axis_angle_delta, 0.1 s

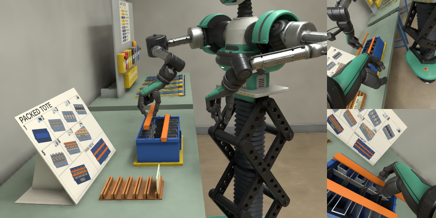R 479 0 150, 1 1 -100, 87 -49 0, 15, tips 15 31 124, 24 62 125, 6 61 125, -10 43 56, -22 42 51. L 334 278 170, -3 -3 -100, -9 100 -3, 24, tips 15 -28 124, 24 -66 125, 6 -66 125, -10 -40 66, -21 -39 59. Base. Camera 1016 1205 507, -43 -87 -25, -89 45 -4

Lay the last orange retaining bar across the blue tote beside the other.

right position: 0.0 2.2 -1.4; rotation: 0.65 -0.69 0.32 0.3; gripper: 0.0; thumb: 0.1 1.5 -0.4; index: -0.1 -0.6 -0.2; middle: -0.1 -0.9 -0.4; ring: 0.0 -0.1 0.0; little: 0.0 0.0 0.0
left position: 0.0 0.0 0.0; thumb: 0.0 0.0 0.0; index: 0.0 0.0 0.0; middle: 0.0 0.0 0.0; ring: 0.0 0.0 -0.1; little: 0.0 0.0 0.0
base: 0.0 0.0 0.0
